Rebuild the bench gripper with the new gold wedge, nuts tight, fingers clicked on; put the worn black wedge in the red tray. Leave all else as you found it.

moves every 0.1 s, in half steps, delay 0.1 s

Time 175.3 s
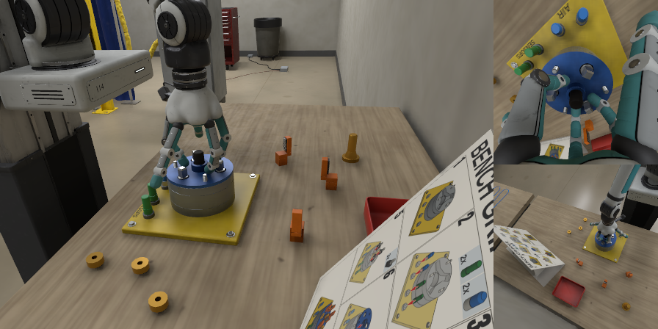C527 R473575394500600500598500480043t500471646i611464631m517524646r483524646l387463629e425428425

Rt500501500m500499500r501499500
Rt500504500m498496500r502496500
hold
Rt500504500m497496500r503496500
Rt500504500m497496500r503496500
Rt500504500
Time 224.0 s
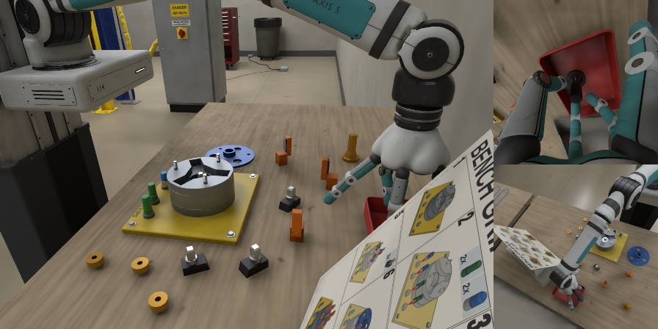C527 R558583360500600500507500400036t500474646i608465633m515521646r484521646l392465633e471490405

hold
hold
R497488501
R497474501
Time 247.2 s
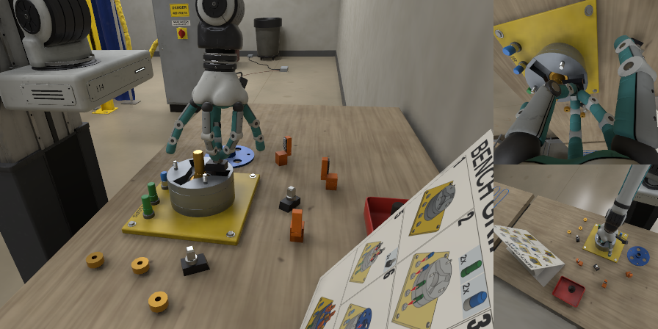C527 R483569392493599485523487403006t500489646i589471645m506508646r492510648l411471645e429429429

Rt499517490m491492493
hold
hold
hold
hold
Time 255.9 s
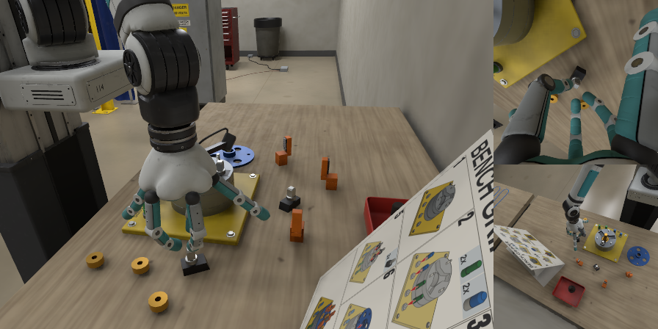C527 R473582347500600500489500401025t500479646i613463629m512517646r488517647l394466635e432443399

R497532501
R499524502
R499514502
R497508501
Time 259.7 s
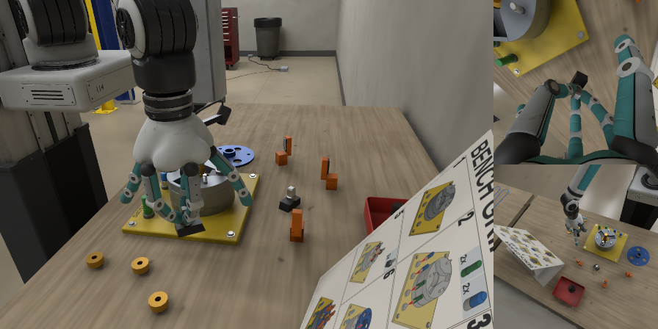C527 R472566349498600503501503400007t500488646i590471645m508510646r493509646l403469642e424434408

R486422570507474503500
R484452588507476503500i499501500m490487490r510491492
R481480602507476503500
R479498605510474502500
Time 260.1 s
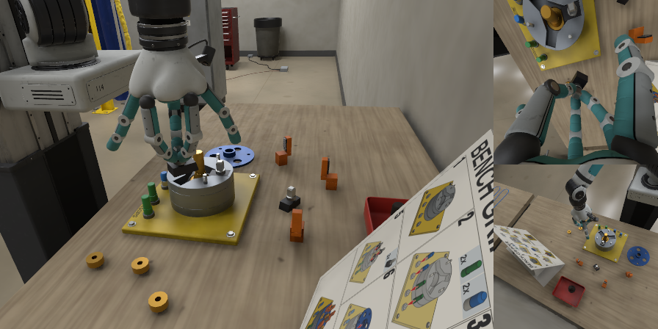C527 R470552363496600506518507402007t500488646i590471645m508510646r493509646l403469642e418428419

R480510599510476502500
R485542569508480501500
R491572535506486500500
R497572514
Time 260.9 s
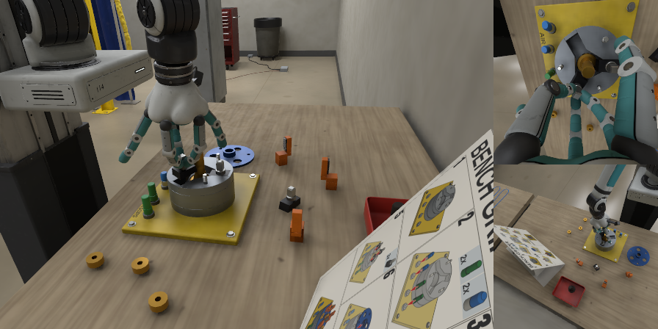C527 R466569385492599512538514408007t500488646i589472645m508510646r494509646l403469642e422428421

hold
hold
R497498501
hold
hold
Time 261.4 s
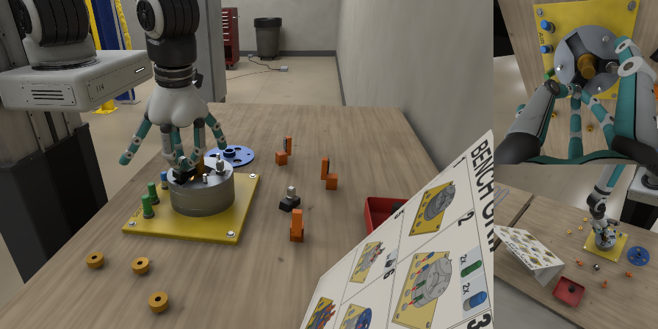C527 R466569385493599511538513408007t500488646i589472645m508510646r494509646l403469642e422428420

hold
R496504499
R496508499500502500500
R498508499
R498504499r510492493
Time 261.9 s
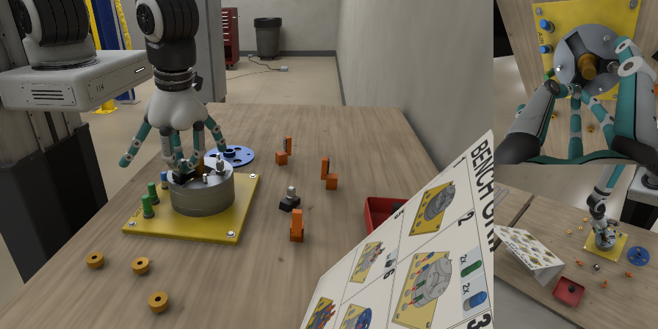C527 R466571385493599512537514408007t500488646i589472645m508510646r494509646l403469642e423429420

R501502496
R504500495
R498500499495500492500
R494500504487500484500
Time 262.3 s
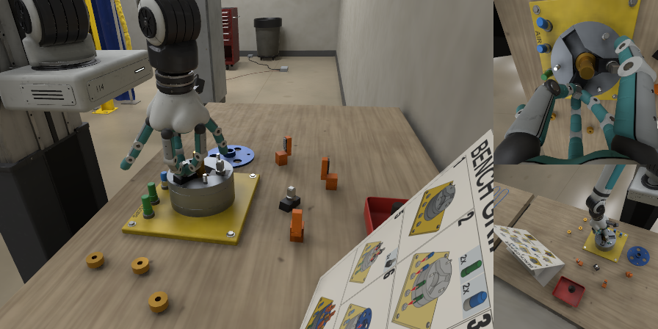C527 R466572384493599511537513408007t500489645i589472645m508510646r494509646l403469642e424429419

R492502505487502484500
R492504505491500490500
R495502502495500496500
hold
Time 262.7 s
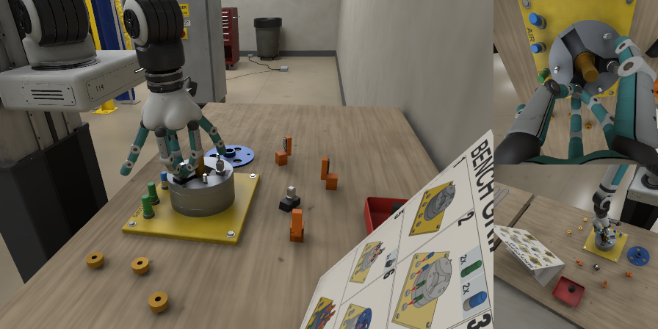C527 R465573385503600503537501407007t500489645i589472645m508510647r494509646l403469642e420427422

hold
Rt501514491m489486489
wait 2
R501498498
hold
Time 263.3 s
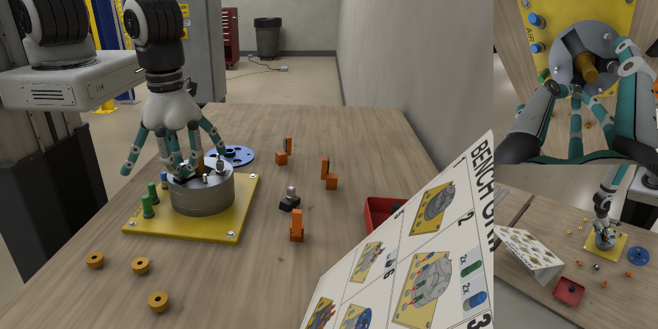C527 R465573385503600503537501407007t500489645i589472645m508510646r494509646l403469642e420427422

hold
hold
R496504500
R494508500
R496510499t501513492r510492493
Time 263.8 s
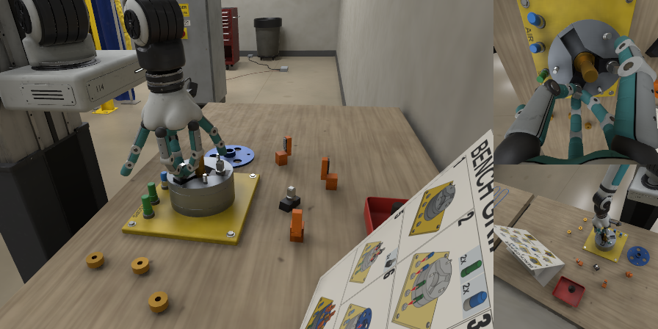C527 R465574385503600503537501407007t500489645i589472645m508510646r494509646l403469642e420427422

R496510499t501513492m488486489
Rt501514492
Rt501514491
Rt501514491r509493494
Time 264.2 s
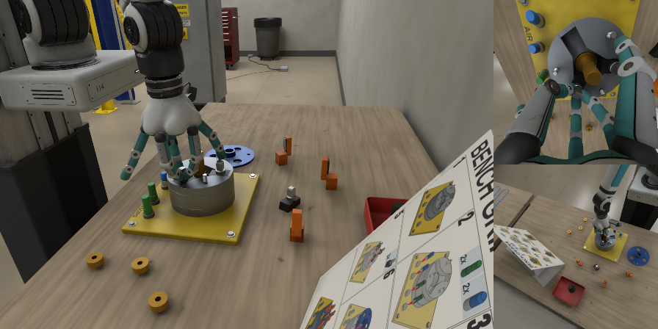C527 R465575385503600503537501407007t500488646i589472645m508509646r494509646l403468642e421428421

Rt501514491
R498502499t501511493m490490492r507495495
Rt500504498m497496498r502498499l499500500
Rt500499500m501500500r500501500
Rm500501500r500501500
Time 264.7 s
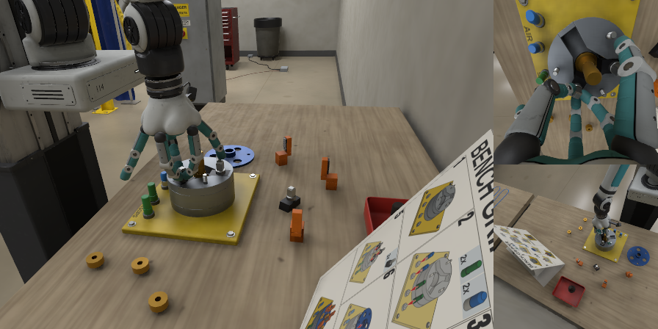C527 R465575385503600503537501407009t500487646i589472645m509510647r494509646l403469642e421428421

Rm500501500r500501500
Rt500500499m500501500r499501500l501500501
Rt500497500i502499499m502503500r498503500l500500501
Rt500493500i509497495m503506500r495506500l495498496
Rt500492501i516495491m504507500l493497494
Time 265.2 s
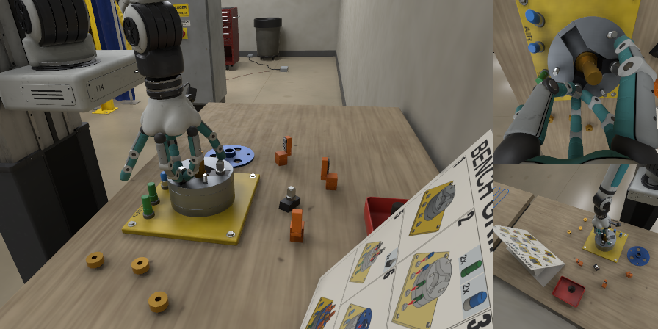C527 R465575385503600503537501407013t500484646i590471645m510512646r493511646l402468641e421428421

Rt500496501i516495490m502504500r496505501l488496490
Ri514495490m500502500l488496490
Rt500501500i509497493m499500500l491497493
Ri506498495
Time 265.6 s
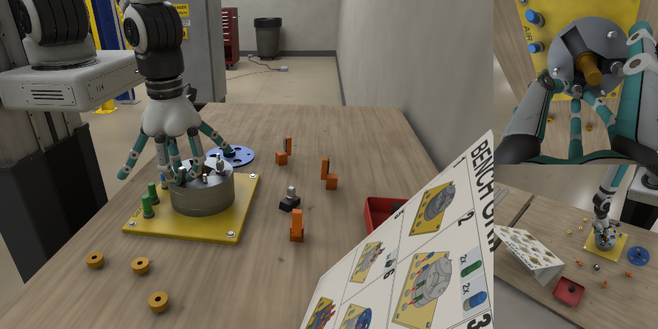C527 R465576385503600503537501407025t500479647i608465633m512517646r488516646l396466637e421428421

Ri503499497
Rl496499496
R498498499l496499496
R498488499i503499497
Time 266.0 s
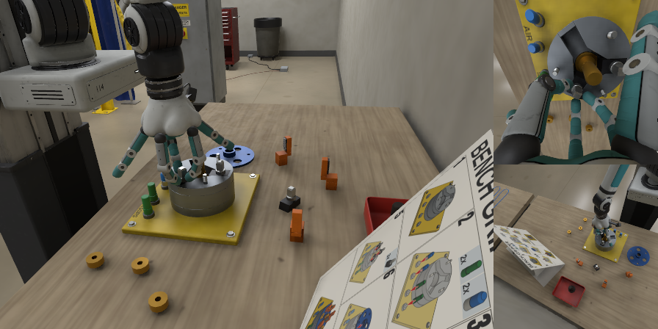C527 R465575385503600503537501407025t500479647i611464631m512517646r488517647l391465633e421428421

R498476499
R497460501
R504448501500498500500i502499498
R531448503500486500500
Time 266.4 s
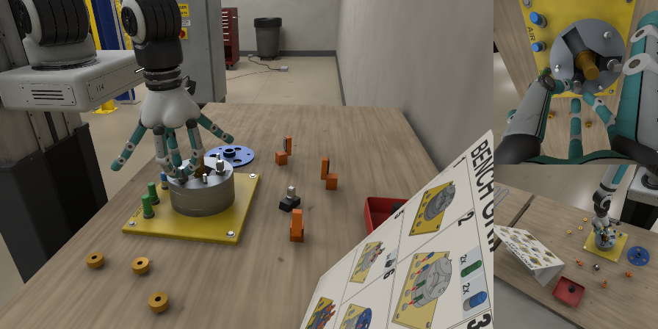C527 R465569385503600503537501407025t500479647i612464630m512517646r488517647l392465633e416425426

R562458504498472499500
R590476506497464501500
R602494509499460502500
R605500510500458500500
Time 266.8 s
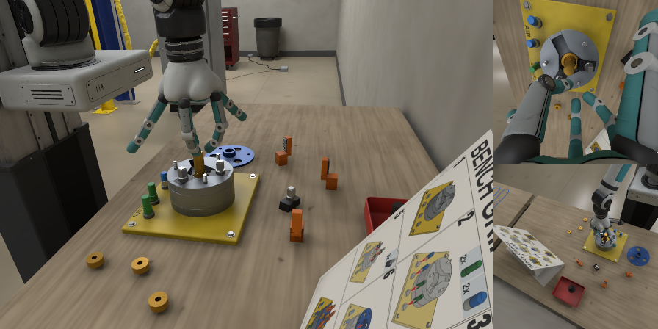C527 R478561386502600502553500416025t500479647i613463629m512517646r488517647l391465633e419426427

R606500508498460499500
R604508507498460499500
R597520509498458499500
R583544508498458499500
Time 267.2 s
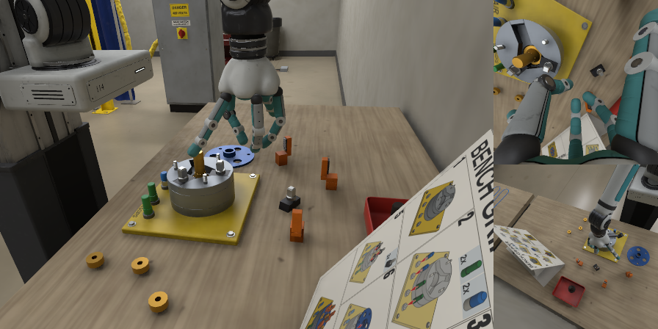C527 R502563388501600501577500437025t500479647i613463629m512517646r488517647l391465633e434432424

R567566504498460499500
R542574503500464500500
R516568502501470498500
R502542501499484497500
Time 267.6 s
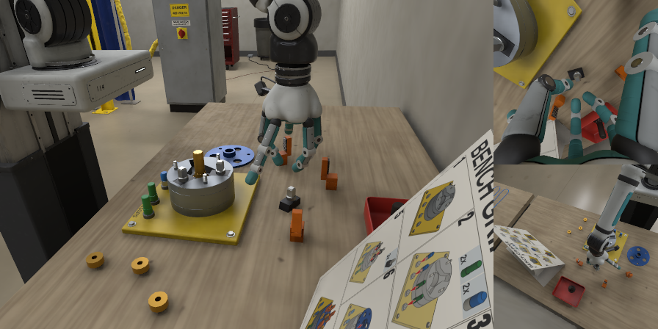C527 R517576389499600500593501463025t500479647i613463629m512517646r488517647l391465633e449444420

R498514499
R498502499
hold
R498500499
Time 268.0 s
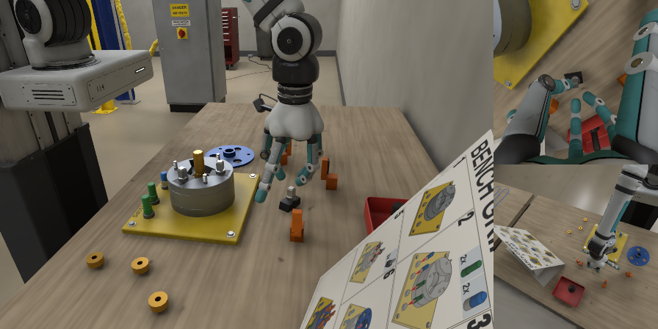C527 R518582389500600500595500470025t500479647i613463629m512517646r488517647l391465633e452447419

hold
hold
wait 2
R497516501
R496532500
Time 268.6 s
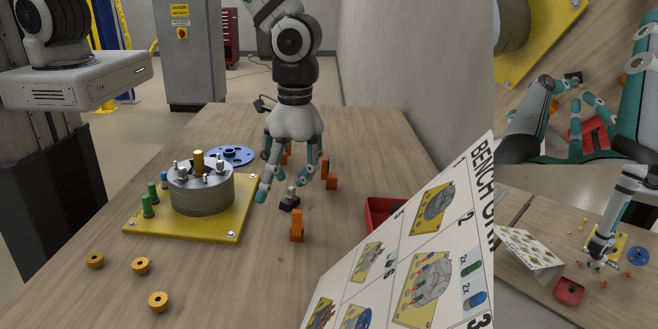C527 R518582389500600500595500470025t500479647i613463629m512517646r488517647l391465633e453448419

R497532501
R498522499
R498514499
R498508499
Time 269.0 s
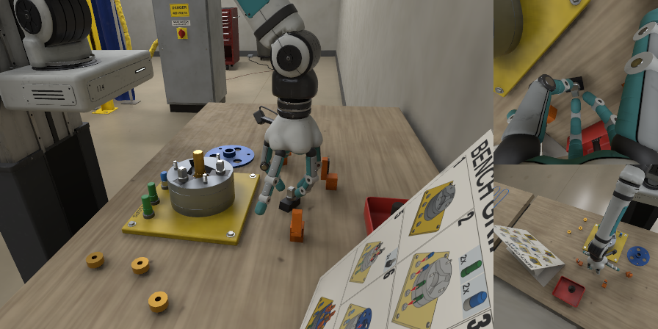C527 R518588389500600500595500470025t500479647i613463629m512517646r488517647l391465633e455450418

R498502499
hold
hold
Rt500503500m498497500r502497500
Rt500505500m497496500r503496500
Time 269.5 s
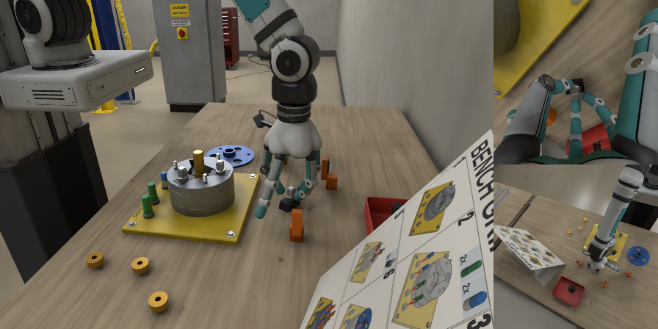C527 R518590389500600500595500470024t500480647i613463629m512516646r488516647l391465633e455451417

Rt500505500r503496500
Rt500505500m497496500r503495500
Rt500505500m497496500r503495500
Rt500505500m497496500r503495500
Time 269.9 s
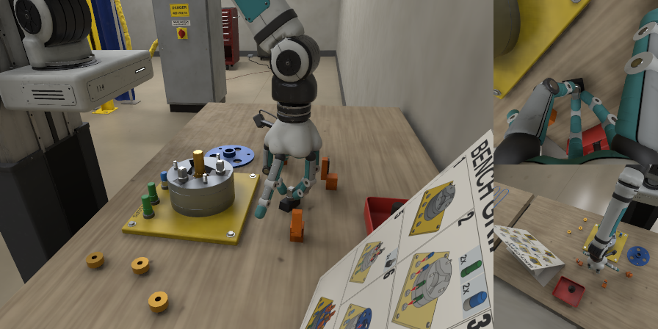C527 R518590389500600500595500470013t500486647i613463629m509512647r491512647l391465633e455451417

Rt500501499m499499499r501499499
Rt500507495i499500501m496495496r504494495l497499497
Rt500513492i496501504m493490493r508490492l500500499
Rt500517489i493502506m491487491r510487490l503501502
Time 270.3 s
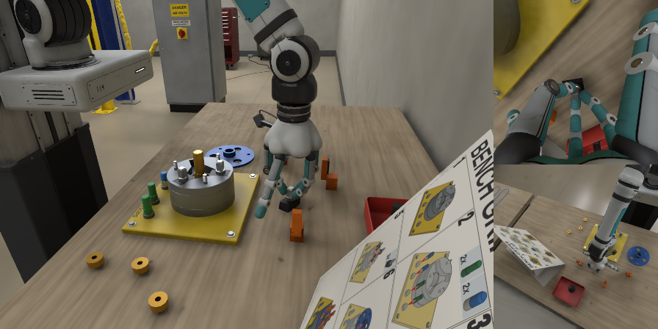C527 R518590389500600500595500470010t500487646i613463629m508511646r492510647l392465633e455451417

Ri493503506l505501504
Ri494502505m491490492l504501503
Rt500515491i494502505r510487490
R497496501i494502505l501501501
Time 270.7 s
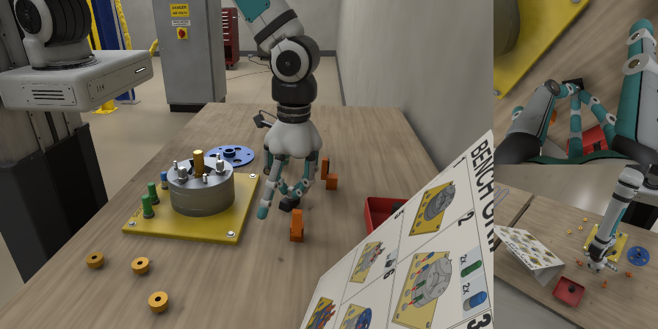C527 R518590389500600500595500470008t500489645i605466636m507509646r493510646l399467639e455451417

R497490501
R498482499
R498474499
R498466499
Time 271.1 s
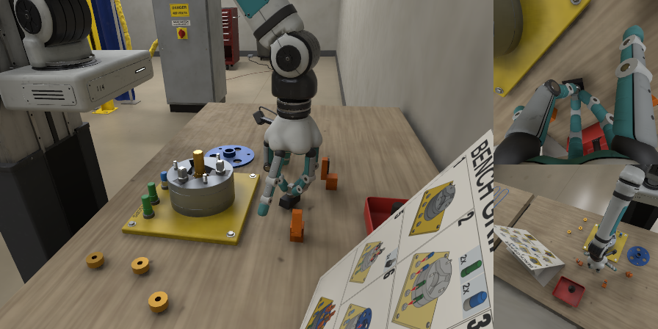C527 R518587389500600500595500470008t500489646i600468640m507509646r493510646l400468640e455450418

R497468501
hold
R498496499
hold
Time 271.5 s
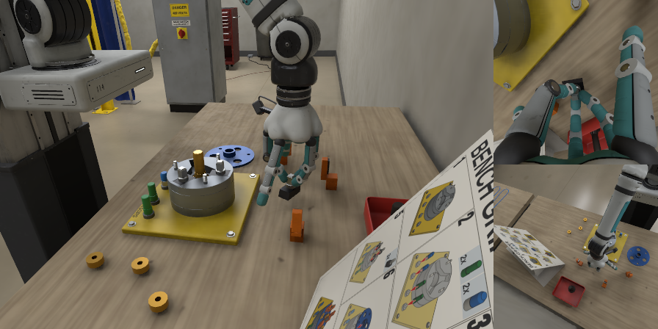C527 R517583390500600500595500470008t500489646i600468640m507509646r493510646l400468640e452447419

hold
R496460500499484502500m490491492r510486490l501500500
R492422503499468504500
R483402506499462504500
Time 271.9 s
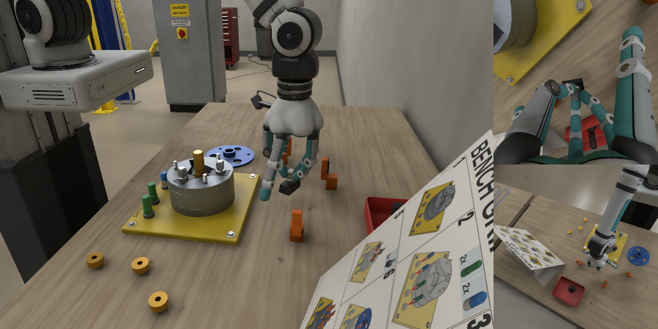C527 R517577389499600499598501478008t500489646i600468640m507509646r492510646l401468640e451446420

R469402508500458506500l504501502
R450410513500456506500l506502503
R433426519500456506500
R415448526502458507500m490492493l505502503
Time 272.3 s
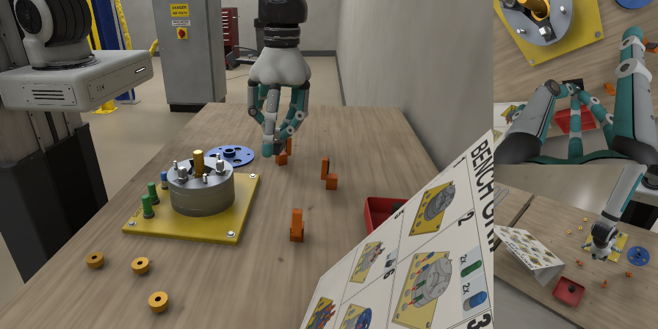C527 R509557392496600498599504511008t500489646i600468640m507509646r492510646l405469642e439435426

R404472528502458507500l505501502
R399488528502458507500
R399496530502458507500
R399502530501456509500
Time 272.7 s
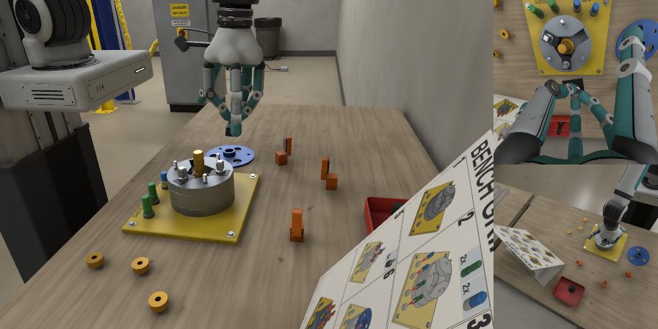C527 R485552399492600496588509546008t500489646i600468640m507510646r492510647l411471645e419424434

R404512528503458510500
R433544518502468507500
R467572509502478505500
R489570502503488503500
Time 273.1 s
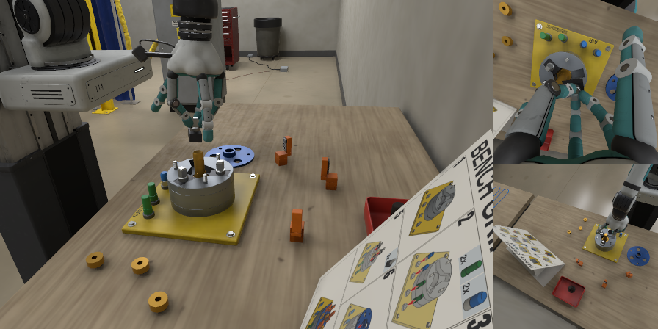C527 R470559403489599495574512566008t500489646i600468640m506510646r492510647l411471645e413422437

R498550499500496500500
R498526499
R497510501
hold
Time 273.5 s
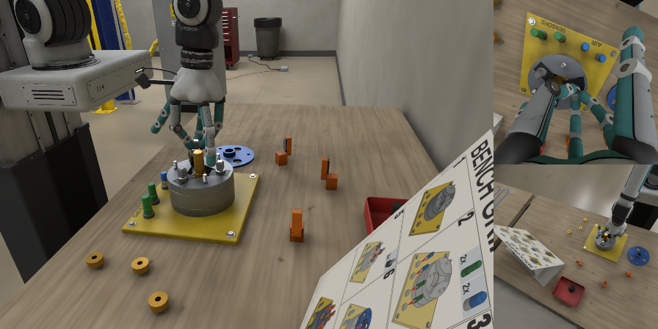C527 R470569404488599495572512569008t500489646i600468640m506510646r492510647l411471645e421425433

R498500499t499514491r511486489
hold
hold
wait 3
R498502499499496497500
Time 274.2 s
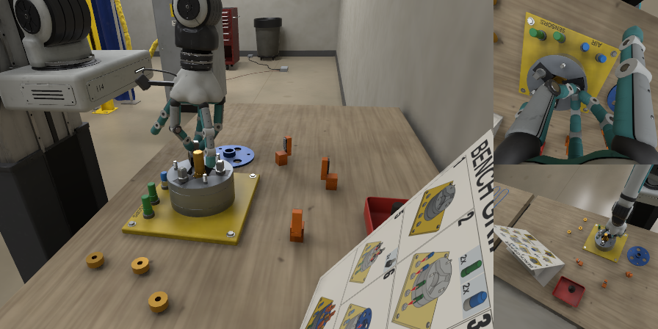C527 R470569404488599495572512569008t500489646i600468640m506510646r492510647l411471645e422425432

R496508499498492495500
R496508500500492496500
R498504499
R502500501500500500500
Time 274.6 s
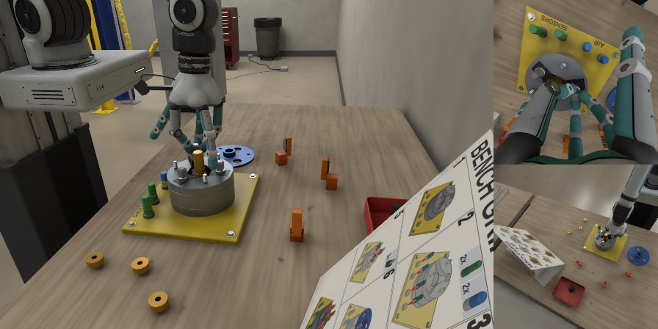C527 R470571404491599494569511572008t500489646i600468640m506509646r492510647l411471645e422426432

R506500502
R500500500504500491500t499514491m490493493r512485488
R493500497507500481500
R489502496505500481500
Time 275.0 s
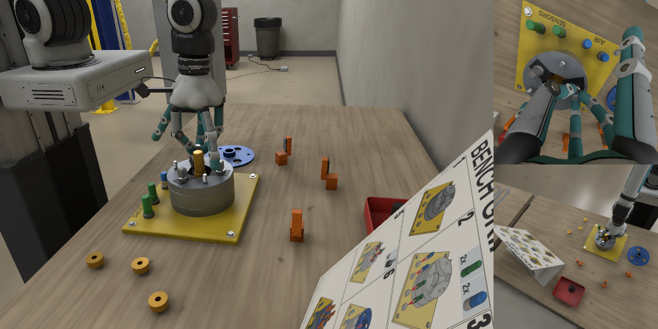C527 R470572404497600496569504572008t500489645i600468640m506510646r492510647l411471645e420425432

R491504496503500486500t499514492
R494502498503500493500t499514492
R498500499t499514492
Rt499514491
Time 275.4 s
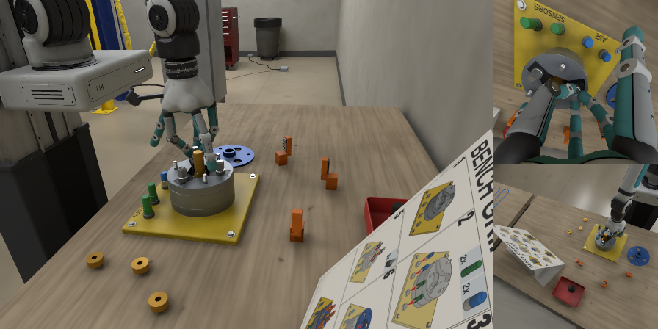C527 R469573403504600498570498572008t500489646i600468640m506510646r492510647l411471645e418424432

Rt499514491
Rt499514491
R496502500t499514491
R496508500t499513491r513485487
R495510502t498513491
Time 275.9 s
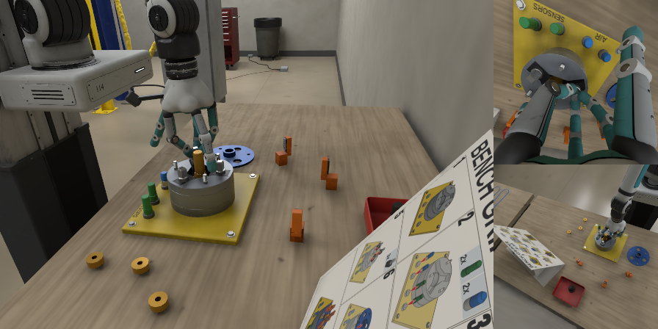C527 R469573404504600498570498572008t500489646i600468640m506510646r492510647l411471645e419425431

R497508503t498513492
R497504501t498514492m491493494
Rt498514492
Rt498514492
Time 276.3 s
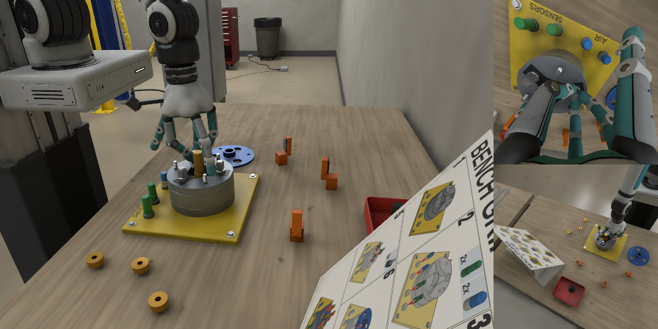C527 R469575404504600498570498572007t500489646i600468640m506510645r492510646l411471645e420425431

Rt498514492
R498500499t499510494m493495496r510488491
Rt500504498m498498498r504496497
Rt500499500m500501500r500501500
hold
Rt500499500m500501500r500500499
Rm500501500r500500499
Rt500497500i501500499m502503500r498502500l498500499
Rt500493500i505498496m504506500r497505500l491497495
Rt500492500i507498495m504505500r497505500l487496493
